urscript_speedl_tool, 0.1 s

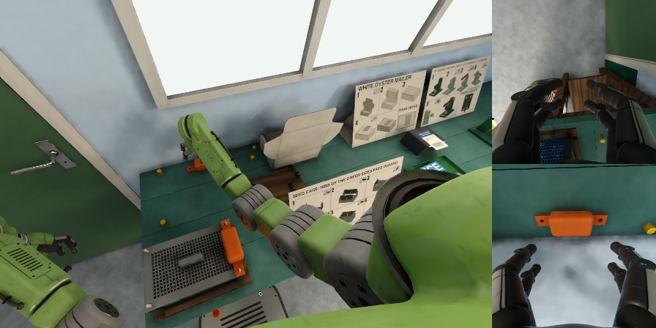R -198 649 558, -15 90 41, -94 0 -34, 113, tips 19 -65 147, 18 64 147, -18 65 147, -18 -65 147. L -553 657 120, 0 100 0, -16 0 99, 34, tips 19 25 147, 18 -25 147, -18 -25 147, -18 25 147. Base. Head -20 53. Camera 1571, 0 80 60, 100 0 0

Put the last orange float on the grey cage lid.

speedl(in_tool([0.007, 0.000, 0.014, 0.00, 0.00, 0.00]), a=5) # right
rq_move(27) # right
set_thumb([0.000, 0.000, 0.000]) # right
set_index([0.000, 0.000, 0.000]) # right
set_middle([0.000, 0.000, 0.000]) # right
set_ring([0.000, 0.000, 0.000]) # right
speedl(in_tool([-0.004, 0.000, 0.016, 0.00, 0.00, 0.00]), a=5) # left
rq_move(185) # left
set_thumb([0.000, 0.000, 0.000]) # left
set_index([0.000, 0.000, 0.000]) # left
set_middle([0.000, 0.000, 0.000]) # left
set_ring([0.000, 0.000, 0.000]) # left
set_base([0.000, 0.000, 0.00])
set_head([0.00, 0.00])
